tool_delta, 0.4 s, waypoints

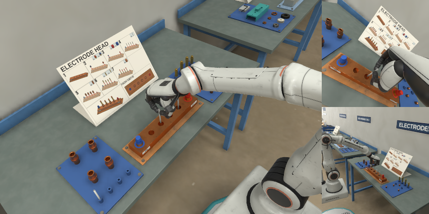R -55 728 638, -5 100 4, -75 -7 66, 0, tips 24 54 154, 26 77 156, 10 62 94, -14 59 84, -31 58 76. Base. Camera 826, -5 73 68, 100 7 0

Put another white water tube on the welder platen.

R501497525500500500501t500502499i500497499m500500500r500500500l501500500 B500500500
